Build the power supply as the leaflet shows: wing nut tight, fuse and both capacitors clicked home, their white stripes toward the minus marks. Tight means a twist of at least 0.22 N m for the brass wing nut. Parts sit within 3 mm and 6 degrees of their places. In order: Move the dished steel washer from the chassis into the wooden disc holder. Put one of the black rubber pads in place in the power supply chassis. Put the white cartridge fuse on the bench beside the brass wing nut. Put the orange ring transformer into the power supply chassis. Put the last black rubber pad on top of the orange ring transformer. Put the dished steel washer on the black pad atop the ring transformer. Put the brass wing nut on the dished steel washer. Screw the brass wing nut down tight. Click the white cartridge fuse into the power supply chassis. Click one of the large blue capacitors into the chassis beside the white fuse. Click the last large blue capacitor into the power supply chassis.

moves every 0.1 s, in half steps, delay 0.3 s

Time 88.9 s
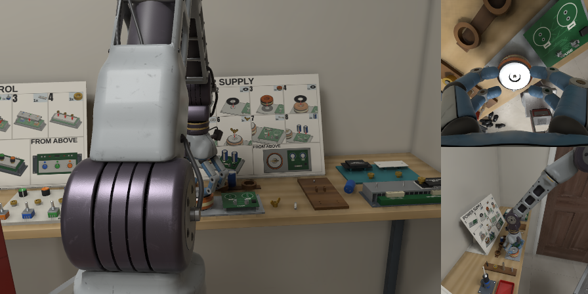C519 R482603484500600501580501440046t519469631i518531630m482531630r482469630e477471420

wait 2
Rt500495506i500505506m500505506r500495506
Rt500483513i500518514m500518514r500482514
Rt500467516i500533516m500533516r500467516
Rt500466509i500535509m500535509r500465509
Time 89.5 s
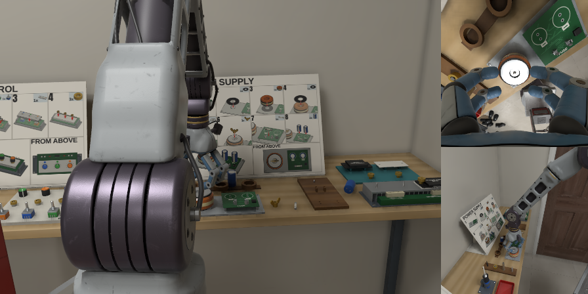C519 R482601484500600501580500440046t519469631i518531631m482531631r482469631e477470419

hold
Rt500489498i500511499m500511499r500489499
Rt500495499m500503500
Ri500501500r500499500
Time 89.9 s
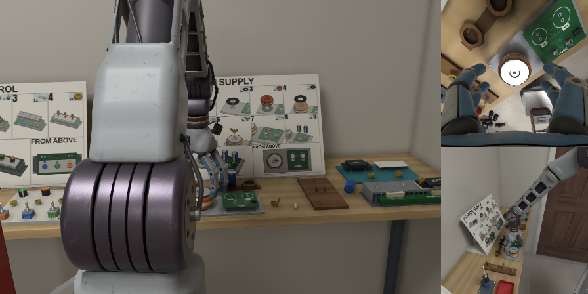C519 R482601484500600501580500440119t519433648i518568647m482568647r482432647e477470419

hold
R512490500501502498500t500508500i500495500m500496500r500504500
R535468499501506498500t500511500i500492500m500493500r500508500
R563456499498512499500t500512500i500490500m500491500r500510500
R592464500498516499500t500509500i500490500m500490500r500510500
